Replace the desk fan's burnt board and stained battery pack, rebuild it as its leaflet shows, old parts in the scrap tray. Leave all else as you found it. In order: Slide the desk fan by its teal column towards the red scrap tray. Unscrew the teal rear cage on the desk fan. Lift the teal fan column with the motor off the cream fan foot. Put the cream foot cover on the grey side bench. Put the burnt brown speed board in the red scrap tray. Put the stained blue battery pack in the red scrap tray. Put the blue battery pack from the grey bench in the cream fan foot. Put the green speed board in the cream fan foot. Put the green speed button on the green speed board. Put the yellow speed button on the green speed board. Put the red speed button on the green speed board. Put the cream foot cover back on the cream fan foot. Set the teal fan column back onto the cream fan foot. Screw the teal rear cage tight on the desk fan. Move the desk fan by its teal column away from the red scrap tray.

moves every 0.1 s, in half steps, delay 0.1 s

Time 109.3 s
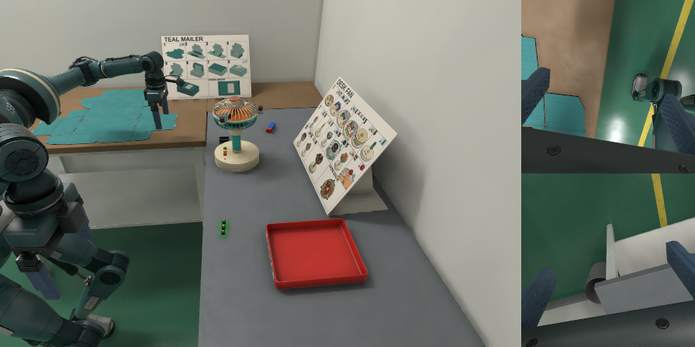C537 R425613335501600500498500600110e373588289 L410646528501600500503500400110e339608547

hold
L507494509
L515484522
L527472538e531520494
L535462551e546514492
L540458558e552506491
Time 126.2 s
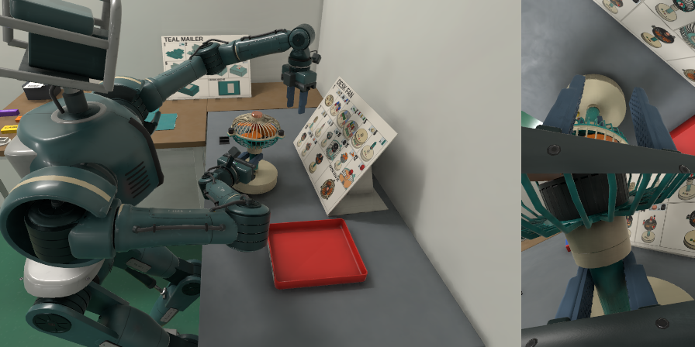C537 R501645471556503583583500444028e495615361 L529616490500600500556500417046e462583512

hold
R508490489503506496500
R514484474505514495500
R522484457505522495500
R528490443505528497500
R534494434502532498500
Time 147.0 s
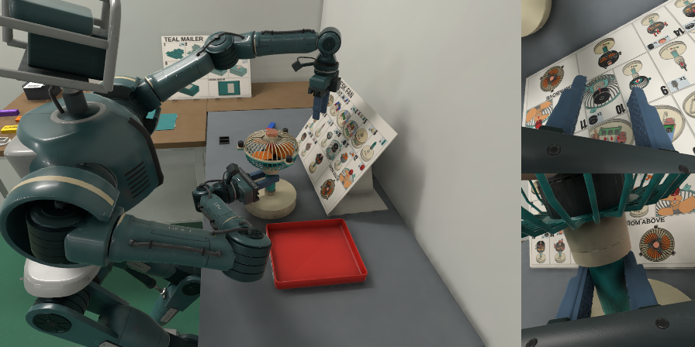C537 R514645443586498550550497414028e495623350 L547615480500600500551500586043e474571490

hold
R500498502500488500500
R497498504500474500500
R497498504500466500500e512460455
R495498503498462500500
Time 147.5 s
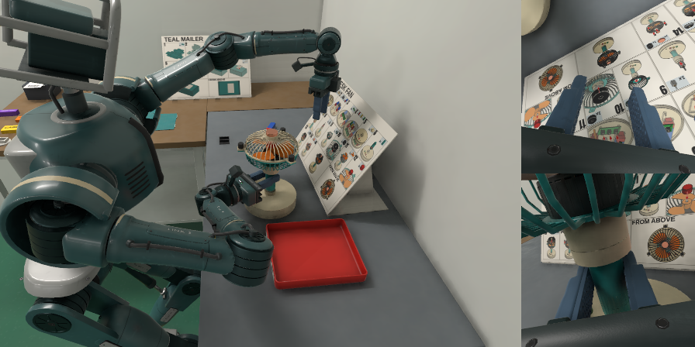C537 R514645443577498563563497423028e496618344 L547615480500600500551500586043e473571490

R495498503498462500500
R495496503500462500500
R495496503502464500500
R495492503502466500500
R496488501500476500500
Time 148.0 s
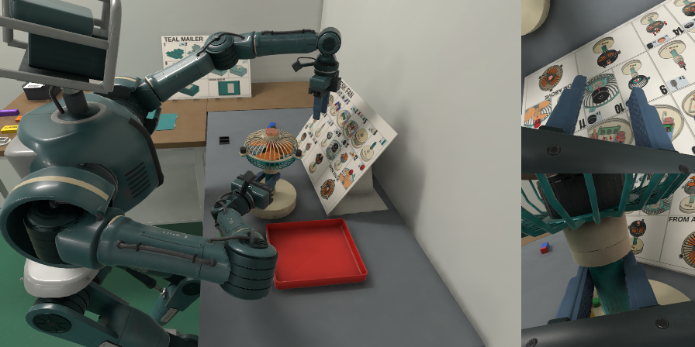C537 R513645444552499586585497448028e497611332 L547615480500600500551500586043e473571490

R498484502500486500500
R498488500
hold
hold
hold
R502478500
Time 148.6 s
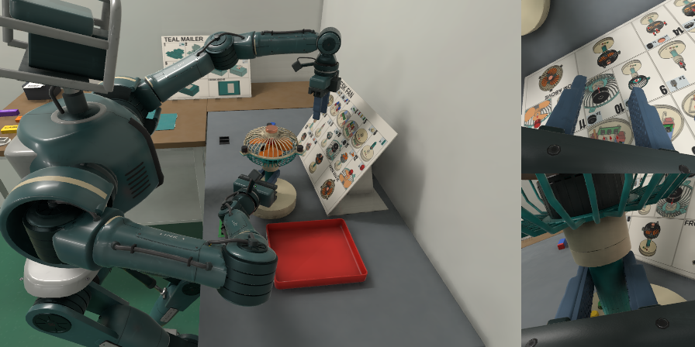C537 R512643444546500589589497454028e497609329 L547615480500600500551500586043e473571490

R505458493500502500500e501466494 L498502498
R521460469500508498500e497462475 L490508488500512500500
R538480443500514498500 L479518479500526500500
R553494423500520500500 L468528467500542500500
R559498411502522500500 L459536460500554500500e481496532
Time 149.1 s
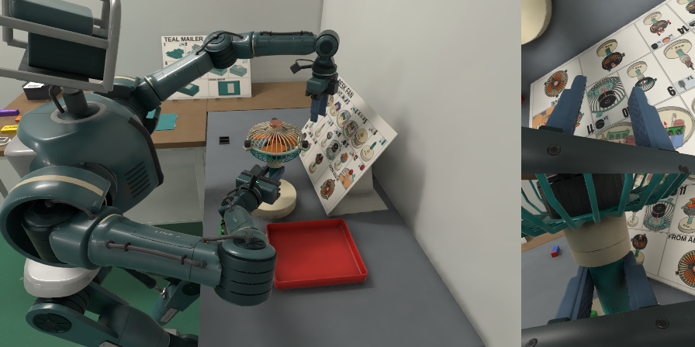C537 R518636436553499585585496447028e495603321 L544618477500600500562500579043e471571495

R559500409502524500500 L454542453500566500500
R561502408500524500500e474496440 L449546448500574502500
R561502410500524498500e475492448 L449546448500576502500
R561500408500524498500 L448546450498578500500
R559500409500524500500 L450544451498578500500
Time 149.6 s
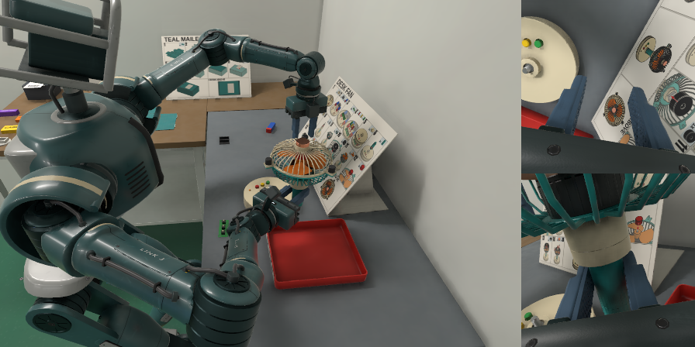C537 R535636409571499570570496429028e488602304 L530631463500600500598500519043e467573502

R561500408502526500500 L450544451500578502500e499514510
R561502408502526500500 L451546449500578502500e501510504
R559502409500524500500 L451546449498576502500
R559500407500524498500e474492466 L449546448498576502500
R559500407500524498500 L449546448500574500500
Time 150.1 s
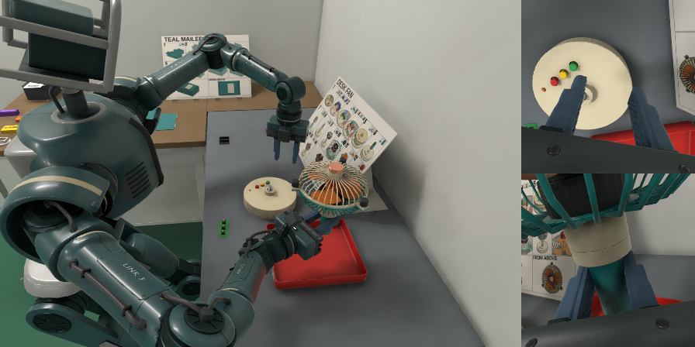C537 R549637386584499554554497416028e480601294 L518642451500600500590500456043e467577504

R559500407500524500500 L454540453500564500500
R558502405502526500500 L461534462500552502500
R558502405502526498500 L474524472498536502500
R557502409500524498500e490496488 L482518481498522500500
R552500416500520500500 L491508491500510500500
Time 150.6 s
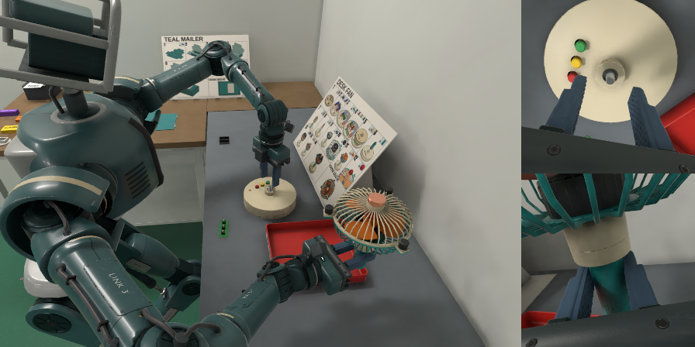C537 R564638361594497534534498406028e475602288 L509651440500600500559500419043e470581503

R545498426500518500500 L496502497500504500500
R534500444500516500500
R523500463500510500500
R510498483
hold
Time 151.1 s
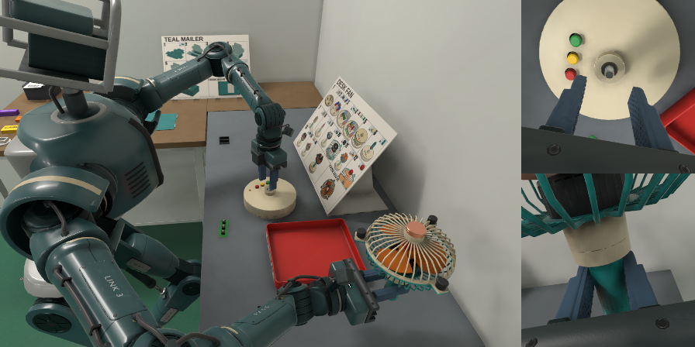C537 R573638345598498522522498402028e474602287 L508652440500600500556500417043e470581503

hold
R500498502500502498500
hold
R500500500500500500500
hold
